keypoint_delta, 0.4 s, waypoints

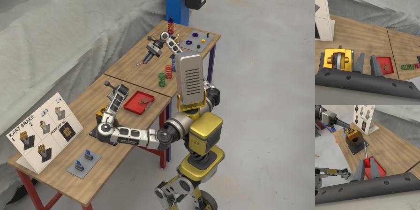R -107 1255 1799, -64 62 -45, -58 0 82, 16. L -303 1319 1538, -39 67 63, 70 -23 68, 19. Base. Camera 1597, -1 68 74, 100 2 0

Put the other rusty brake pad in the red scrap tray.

R500500500491500514510500487 L470519466437509449451493436
